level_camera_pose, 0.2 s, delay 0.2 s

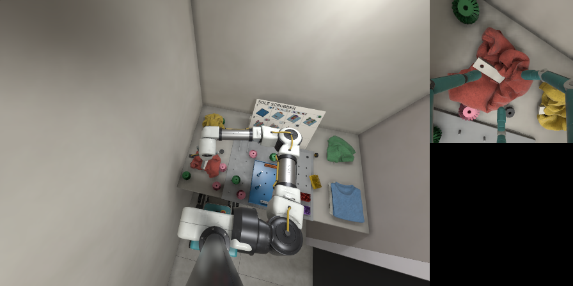R -62 1014 349, -9 98 19, 26 -16 95, 75, tips 0 -44 200, 38 22 200, -38 22 200. Base. Camera 1917, 0 92 40, 100 0 0
R484754337491598519526484595075t500500500i500500500m500500500 B500500500

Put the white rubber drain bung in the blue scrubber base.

R485751337491598519526484595076
